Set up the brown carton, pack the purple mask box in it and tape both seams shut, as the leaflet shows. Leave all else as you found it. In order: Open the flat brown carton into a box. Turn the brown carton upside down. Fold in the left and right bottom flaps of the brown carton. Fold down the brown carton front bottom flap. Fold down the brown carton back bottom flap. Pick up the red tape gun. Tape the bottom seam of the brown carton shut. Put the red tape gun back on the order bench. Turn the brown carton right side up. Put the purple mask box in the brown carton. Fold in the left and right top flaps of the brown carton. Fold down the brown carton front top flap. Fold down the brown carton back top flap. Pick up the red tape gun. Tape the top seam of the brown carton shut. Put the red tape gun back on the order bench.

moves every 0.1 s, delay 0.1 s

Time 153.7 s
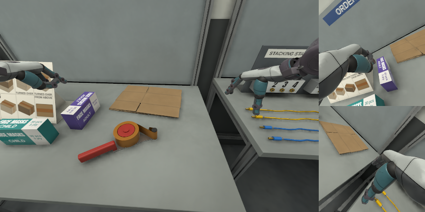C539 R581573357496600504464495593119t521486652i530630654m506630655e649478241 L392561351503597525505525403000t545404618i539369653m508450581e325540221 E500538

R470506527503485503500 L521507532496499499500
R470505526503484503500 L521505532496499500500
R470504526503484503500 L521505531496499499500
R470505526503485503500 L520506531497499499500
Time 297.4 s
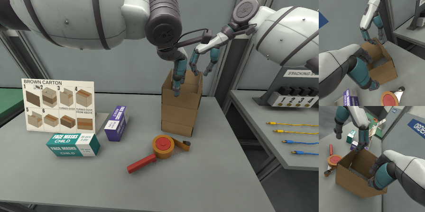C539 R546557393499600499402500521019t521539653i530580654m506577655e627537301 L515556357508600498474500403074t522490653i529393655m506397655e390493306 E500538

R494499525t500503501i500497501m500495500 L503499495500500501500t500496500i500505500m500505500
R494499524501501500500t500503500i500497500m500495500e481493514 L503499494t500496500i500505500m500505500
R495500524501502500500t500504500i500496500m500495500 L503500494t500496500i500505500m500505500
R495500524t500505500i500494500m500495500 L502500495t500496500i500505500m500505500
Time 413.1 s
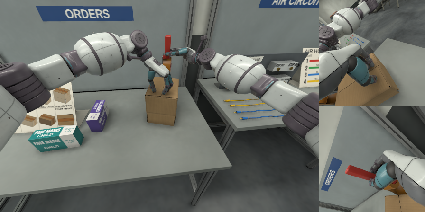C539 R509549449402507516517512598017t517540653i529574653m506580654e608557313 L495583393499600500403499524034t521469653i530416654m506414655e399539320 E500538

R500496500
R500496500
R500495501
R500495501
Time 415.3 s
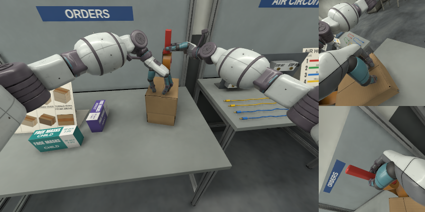C539 R509542450402507518518512598017t518540653i530574653m506580654e609552313 L495583393499600500403499524034t521469653i530416654m506414655e399539320 E500538

R500495501
R500496502497500501500
R500495504
R500496505496500501500
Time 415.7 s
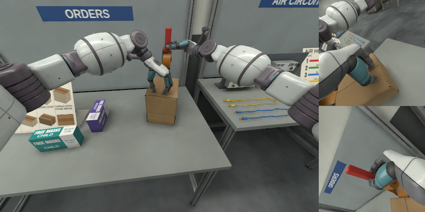C539 R509540450402506518519513597017t518540653i530574653m506580654e609550314 L495583393499600500403499524034t521469653i530416654m506414655e399539320 E500538

R500496505496500501500
R501496505
R501498505498499500500
R502499506
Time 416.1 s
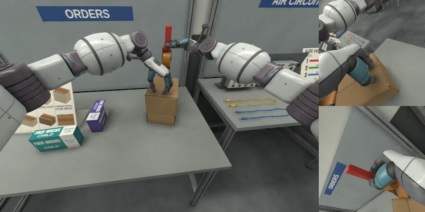C539 R509538452402506518519515597017t519540653i530575653m506580654e607549315 L495583393499600500403500524034t521469653i530416654m506414655e399539320 E500538

R502501506499499500500
R501501505500499500500
R500501504501499500500
R500501504502499500500
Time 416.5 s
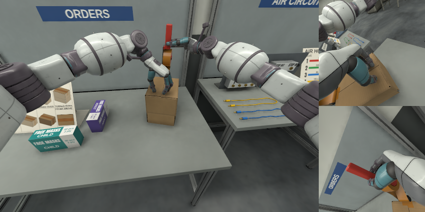C539 R510537454402507517517514598017t520540653i530575653m506579654e605550316 L495583393499600500403499524034t521469653i530416654m506414655e399539320 E500538

R500502503502499500500
R500503503502499500500
R501503503502499500500
R500503501501499500500
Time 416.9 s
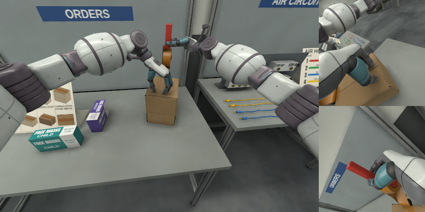C539 R510537455401506516516508598016t522540653i530576654m506578653e603554317 L495583393499600500403499524034t521469653i530416654m506414655e399539320 E500538

R500503498i499485495m500490496
R499503496
R499503496498500500500
R498502495
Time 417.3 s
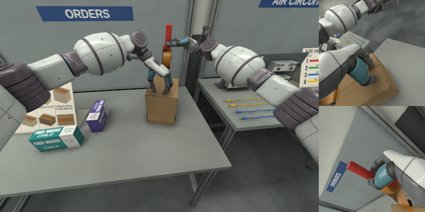C539 R510537454401506515516506599016t523540653i529576654m505578654e603556316 L496583393499600500403500524034t521469653i530416654m506414655e399539320 E500538

R499503495497499500500
R500504495
R499505495497499501500
R499505495
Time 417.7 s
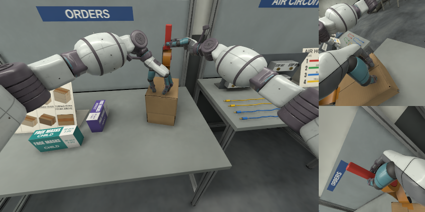C539 R510537451401507515515507599017t523540653i529576654m505579654e605555315 L495583393499600500403500524034t521469653i530416654m506414655e399539320 E500538

hold
R499502499497500500500
hold
hold
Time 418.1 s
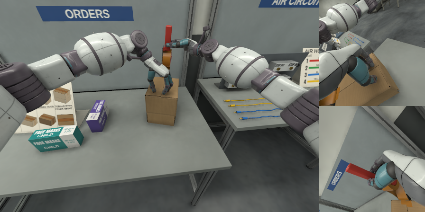C539 R509538450401506515515507599017t522540653i529575654m505580654e607555314 L495583393499600500403499524034t521469653i530416654m506414655e399539320 E500538

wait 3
R500502502
R501502504e499495502
R501502506
R501501506
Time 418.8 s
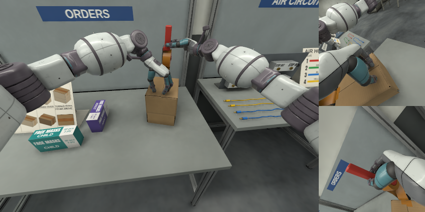C539 R509538450401506515515508599017t521540653i529575654m505580654e607554314 L495583393499600500403499524034t521469653i530416654m506414655e399539320 E500538

R501501507
R501501507
R501501507498500500500
R501500507
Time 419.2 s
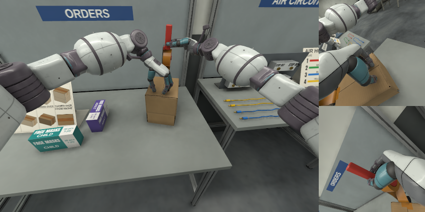C539 R510538452401507515515508599017t522540653i529576654m505579654e604554316 L495582393499600500403499524034t521469653i530416654m506414655e399539320 E500538

R501500507
R501501506
R502502507499501500500
R501501507
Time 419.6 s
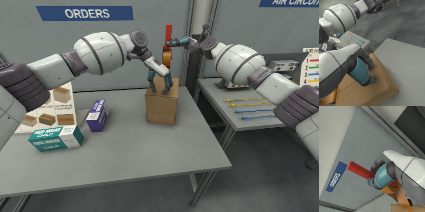C539 R510537455401507515515508598017t524540653i529576654m505578654e602554317 L496582393499600500403500524034t521469653i530416654m506414655e399539320 E500538

R501500507
Rt510529489
R502499503499499500500
R501499501
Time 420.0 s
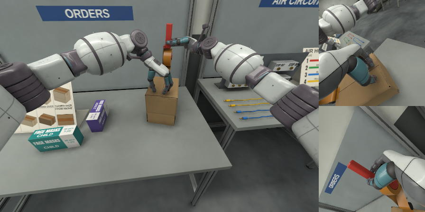C539 R511537457401507515516508598016t525541653i529577654m505578654e600554318 L496582393499600500403500524034t521469653i530416654m506414655e399539320 E500538

R500499501
Rt505526490i501482494m501493497
R500500500500499500500t500525490i501480493m501496498
R500502499499499500500
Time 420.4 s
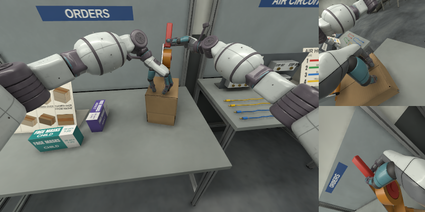C539 R511536457401507514515509598013t532542653i528579654m505573652e600554318 L495582393499600500403500524034t521469653i530416654m506414655e399539320 E500538

R500502498t499525490
R500502499500500500500
R500503499502499500500t498525491
R500503500504499500500
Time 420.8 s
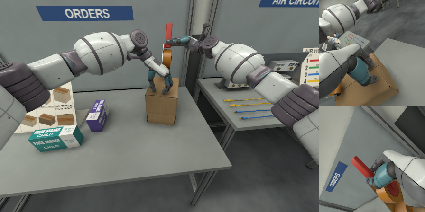C539 R511537456401507514514509599014t530542653i529579654m506574652e601554317 L495582393499600500403500524034t521469653i530416654m506414655e399539320 E500538

R500504500504500500500
R499502499503500500500t498526490
R499502497
R499501496
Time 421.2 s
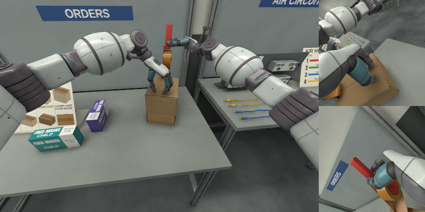C539 R510538455401507513514504599015t528542653i529578654m506575653e600557317 L495582393499600500403499524034t521469653i530416654m506414655e399539320 E500538

R500501496t498526490
R499501495
R499501495
R499501495t497525490
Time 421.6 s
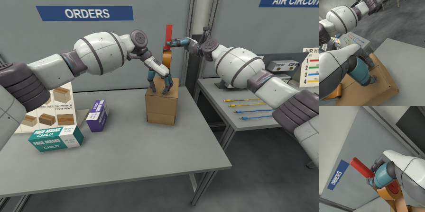C539 R510538453401507513514504599015t527542653i529578654m506576653e603558316 L495582393499600500403500524034t521469653i530416654m506414655e399539320 E500538

R500500496
R500501496499500500500e507494497
R499501496t496525490
R499501496
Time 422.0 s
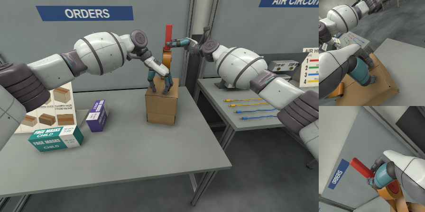C539 R510538450401507513514504599015t527542653i529578654m506576653e606556314 L495582393499600500403500524034t521469653i530416654m506414655e399539320 E500538

R498501497
hold
Rt495525490
R501501501
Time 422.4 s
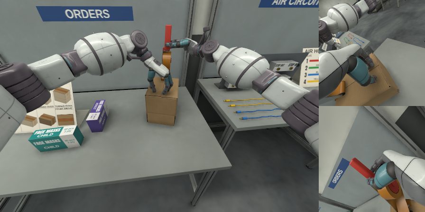C539 R509538448401507513514505599015t526542653i529578654m505576653e608556314 L495583393499600500403500524034t521469653i530416654m506414655e399539320 E500538

hold
Rt494525490i501481493
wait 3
Rt493525490m501493498
R500499500502500500500
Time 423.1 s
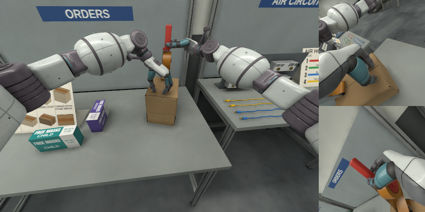C539 R509538448401507513513505599015t526541653i530578654m505576653e608556314 L495583393499600500403500524034t521469653i530416654m506414655e399539320 E500538

R499498499504500499500
R499497498504500499500
R499497497504500500500t492525490
R499497497504500500500
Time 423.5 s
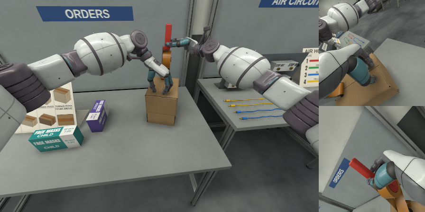C539 R509537447401508514514501599015t525541653i530578654m506577653e608556313 L495583393499600500403500524034t521469653i530416654m506414655e399539320 E500538

R499498498505500500500
R499499499506500499500
R499500499507500499500
R499500499507499499500
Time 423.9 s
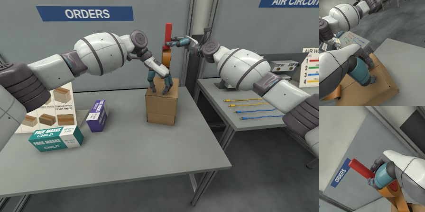C539 R509535446401508514514494599016t524541653i530578654m506577654e609559312 L495583393499600500403500524034t521469653i530416654m506414655e399539320 E500538

R500500499507499500500
R500500500507500500500
R500500500506500500500
R500501501504500500500t493525490
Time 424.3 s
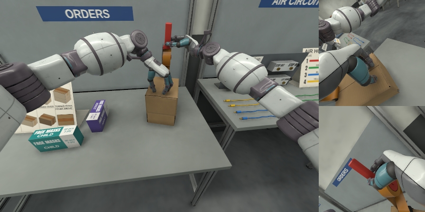C539 R509535445401507515513484598016t523541653i530578654m506577654e607564312 L495583393499600500403499524034t521469653i530416654m506414655e399539320 E500538

hold
R500502501502500500500m500489496
hold
R499502501502500500500
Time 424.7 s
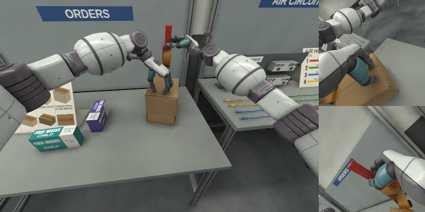C539 R509535445401507515513481597016t520541653i530577654m506578654e606567312 L495583393499600500403500524034t521469653i530416654m506414655e399539320 E500538

hold
hold
R501500502
hold
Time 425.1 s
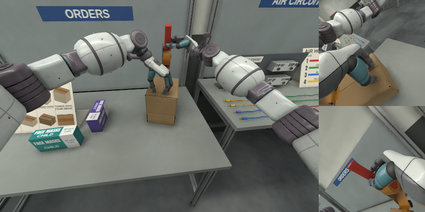C539 R509536445401507515513480597016t520541653i530577654m505578654e605568312 L495583393499600500403500524034t521469653i530416654m506414655e399539320 E500538

hold
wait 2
Rt498525491
R500499499501500500500
R499498497502499500500
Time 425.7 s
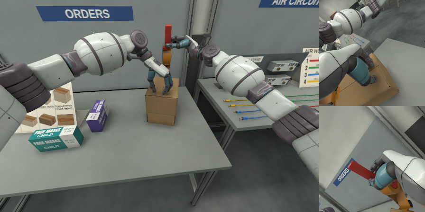C539 R509536445401507515513480597016t520541653i530576654m505578654e605568312 L495583393499600500403500524034t521469653i530416654m506414655e399539320 E500538

R499497497
R499497497502499500500
R500496497
R499499497502499500500
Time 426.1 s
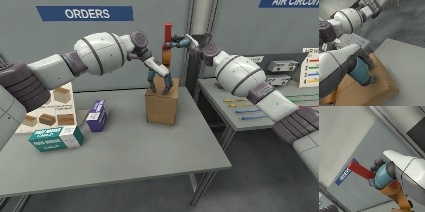C539 R509534443401507514512478597016t520540653i530576654m505578654e606569311 L495583393499600500403500524034t521469653i530416654m506414655e399539320 E500538

R499499496t499526491
R498501495
R499500495501500500500
R499501496e507497497
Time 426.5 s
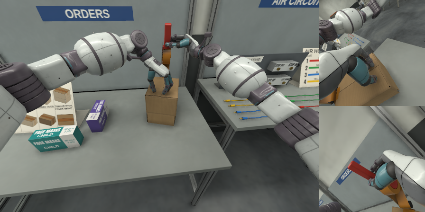C539 R508534441401507513511477597016t520540653i530576654m505578654e607570310 L496583393499600500403500524034t521469653i530416654m506414655e399539320 E500538

R499501496501500500500
R500500496502500500500
R500501496
R499502495t500526491
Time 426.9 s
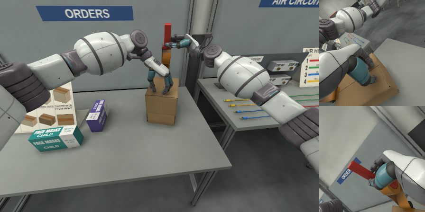C539 R508533438401507514512475596016t520540653i530576654m505578654e610569309 L495582393499600500403500524034t521469653i530416654m506414655e399539320 E500538

R499501495501500500500
R499501496
R499501496502500499500
R499501495
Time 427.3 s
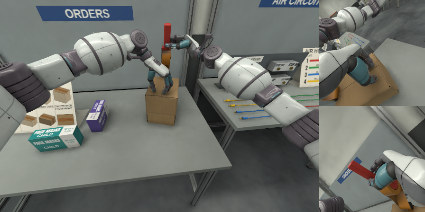C539 R508534436401507514512475596016t520540653i530576654m505577654e612569308 L495582393499600500403500524034t521469653i530416654m506414655e399539320 E500538

R499501495
R499501496
R499500496501499500500
R499501496502499500500
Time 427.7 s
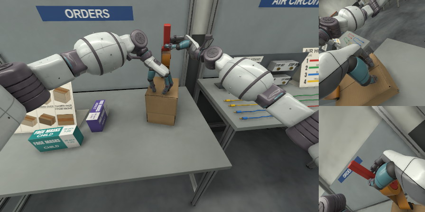C539 R507534433401508514511473596016t520540653i530576654m505577654e614569307 L495582393499600500403499524034t521469653i530416654m506414655e399539320 E500538

R500501496t500527490m501490496
R500502497
R500503499
hold
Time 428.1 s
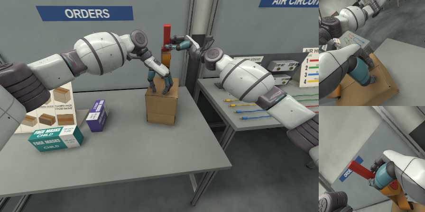C539 R507534431401507513511472595016t520540653i530576654m505577654e615570306 L495582393499600500403499524034t521469653i530416654m506414655e399539320 E500538

R499503501
R499504501
R500504501
R500504502
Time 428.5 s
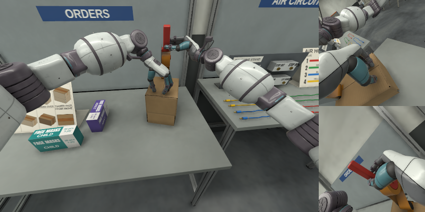C539 R507535431401507513511472595016t521540653i530576654m505577654e614571306 L495582393499600500403500523034t521469653i530416654m506414655e399539320 E500538

hold
Rt501527491
hold
R500504502
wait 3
R500503503
R500502502
R500502502
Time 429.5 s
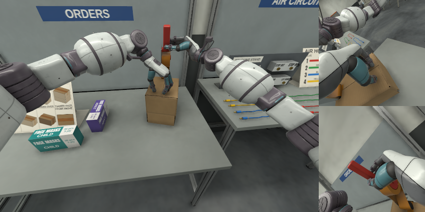C539 R507535431401507513511472595016t521540653i530576654m506577654e614571306 L495582393499600500403500523034t521469653i530416654m506414655e399539320 E500538

hold
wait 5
R500502500
R499502497
R499502496
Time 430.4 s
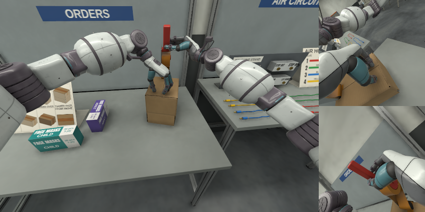C539 R507535431401507513511472595016t521540653i530576654m506577654e615571305 L495582393499600500403500523034t521469653i530416654m506414655e399539320 E500538

R499502496
R499502496
R499501496
R499501496
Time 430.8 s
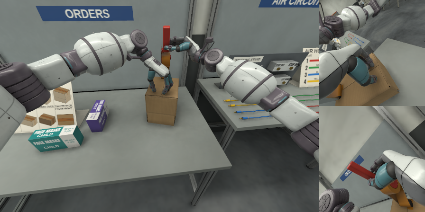C539 R506535428401507513511472595016t520540653i530576654m506578654e617570304 L495582393499600500403500523034t521469653i530416654m506414655e399539320 E500538

R499501495t503527490i499484494
R499501495
R500501496
R499502496
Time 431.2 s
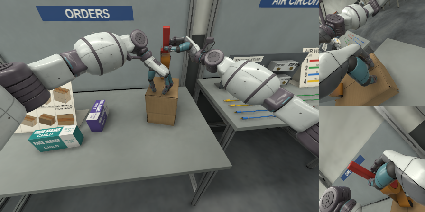C539 R506535425401507513511472595016t520540653i530576654m506578654e619569303 L495582393499600500403500523034t521469653i530416654m506414655e399539320 E500538

R499502496
hold
R500501501
hold
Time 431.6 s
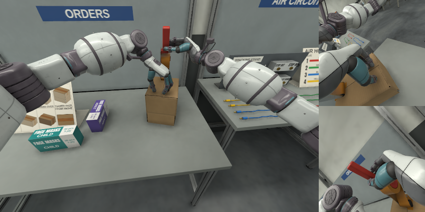C539 R506535423401507513511471595016t520540653i530576654m506578654e621568302 L495582393499600500403500523034t521469653i530416654m506414655e399539320 E500538

hold
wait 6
R500500502
Rt504527490m501489495
hold
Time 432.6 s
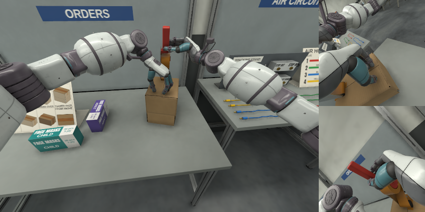C539 R506535423401507513511472595016t520540653i530576654m506578654e621567302 L495582393499600500403500523034t521469653i530416654m506414655e399539320 E500538

hold
hold
hold
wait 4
R500501499
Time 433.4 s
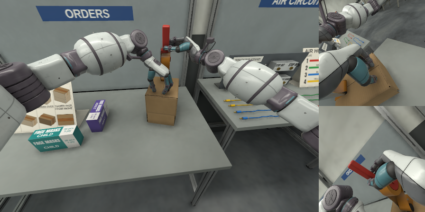C539 R506534423401507513511472595016t522540653i530576654m506577653e621567302 L495582393499600500403500523034t521469653i530416654m506414655e399539320 E500538

R500501497
R499501496
R499501497
R499502497
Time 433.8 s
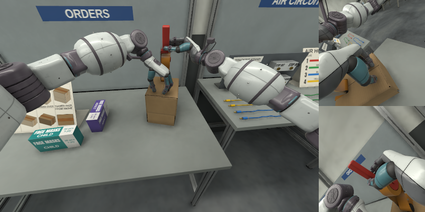C539 R505534421401507513511472595016t522540653i530576654m506577653e622566301 L495582393499600500403499523034t521469653i530416654m506414655e399539320 E500538

R499502497
R499502496
R499501496
R499501497
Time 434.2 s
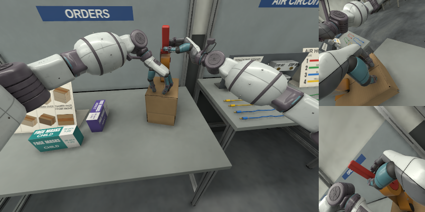C539 R505535419401507513511472595016t522540653i530576654m506577653e624564300 L495582393499600500403500523034t521469653i530416654m506414655e399539320 E500538

R499502497
R499502497m500491497
R499502497
hold
